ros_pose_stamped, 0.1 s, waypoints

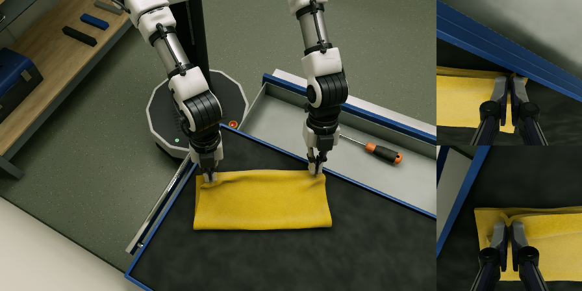R 745 -79 996, 20 -4 -98, 19 98 0, 3. L 801 178 988, 37 -9 -93, 23 97 0, 3. Camera 1087 -117 1766, -47 9 -88, 28 96 -5
right_pose: {position: {x: 0.7446, y: -0.0786, z: 0.9960}, orientation: {x: 0.095, y: 0.990, z: -0.012, w: 0.102}}
right_gripper: {position: 0.0034}
left_pose: {position: {x: 0.8009, y: 0.1784, z: 0.9879}, orientation: {x: 0.116, y: 0.974, z: -0.022, w: 0.191}}
left_gripper: {position: 0.0032}

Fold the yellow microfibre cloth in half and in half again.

right_pose: {position: {x: 0.7431, y: -0.0784, z: 0.9887}, orientation: {x: 0.095, y: 0.990, z: -0.012, w: 0.103}}
right_gripper: {position: 0.0000}
left_pose: {position: {x: 0.8007, y: 0.1784, z: 0.9882}, orientation: {x: 0.119, y: 0.973, z: -0.027, w: 0.195}}
left_gripper: {position: 0.0000}
